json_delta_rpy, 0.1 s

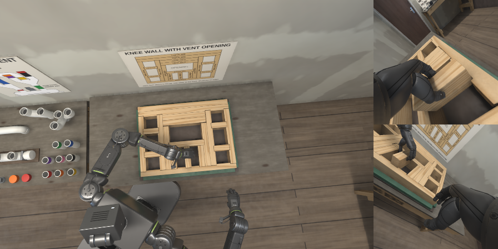R 384 -425 250, 0 0 -100, 88 48 0, 48, tips 13 9 104, 18 69 106, 4 70 105, -11 70 102, -23 72 92. L 470 -107 127, -5 -1 -100, -56 83 2, 32, tips 12 -16 104, 17 -61 105, 4 -61 105, -11 -61 102, -24 -60 92. Base. Camera 420 -136 1460, 17 11 -98, 51 -86 0

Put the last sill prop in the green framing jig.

{"left": {"position": {"x": -0.4, "y": -0.2, "z": -9.7}, "grip": 0.21}}
